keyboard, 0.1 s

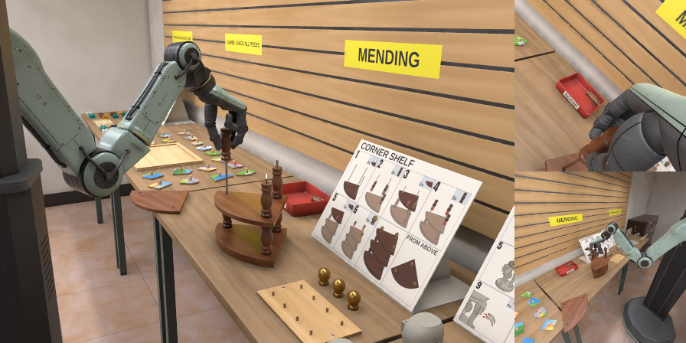R -87 309 1302, 1 100 1, 81 -1 59, 17, tips 19 38 148, 31 73 150, 7 74 149, -13 51 67. Base. Camera 576, 0 29 96, 100 0 0

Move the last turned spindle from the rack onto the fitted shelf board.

> f3 x15
